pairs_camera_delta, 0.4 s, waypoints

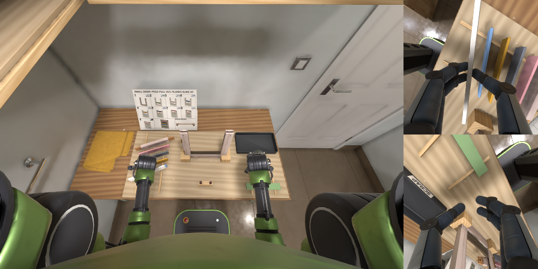R 261 178 882, 0 50 87, -51 75 -43, 20, tips 0 -19 145, 12 18 147, -12 18 146. L -305 213 919, -16 61 77, -40 -76 52, 2, tips 0 9 143, 12 -10 146, -12 -11 145. Base. Head 0 60. Camera 1042, 0 -50 -87

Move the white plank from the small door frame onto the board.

R: position x=+0 y=+0 z=+0 grip=+1 thumb thumb_x=+0 thumb_y=+0 thumb_z=+0 index index_x=+0 index_y=+0 index_z=+0 middle middle_x=+0 middle_y=+0 middle_z=+1 | L: position x=-11 y=+50 z=+64 rotation rx=+0.5 ry=+0.4 rz=+0.7 grip=-2 thumb thumb_x=+0 thumb_y=-15 thumb_z=-7 index index_x=+0 index_y=+16 index_z=-7 middle middle_x=+0 middle_y=+13 middle_z=-6 | base forward=+0 left=+0 turn_left=+0.0 | head pan=+0.1 tilt=+0.0
